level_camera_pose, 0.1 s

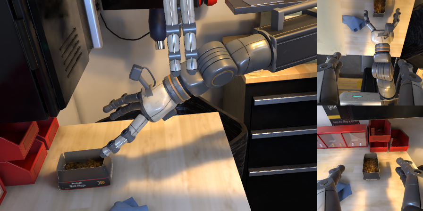R -134 370 528, -88 48 -5, -5 1 100, 120, tips 0 -69 145, 12 68 147, -12 68 146. L 16 190 488, -1 100 0, -2 0 100, 126, tips 0 75 145, 12 -74 147, -12 -74 147. Camera 1430, -5 52 85, 100 10 0
R466592382412548495495501600120t500500500i500500500m500500500 L504547372499600500498500600126t500500500i500500500m500500500

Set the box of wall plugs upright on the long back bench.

done
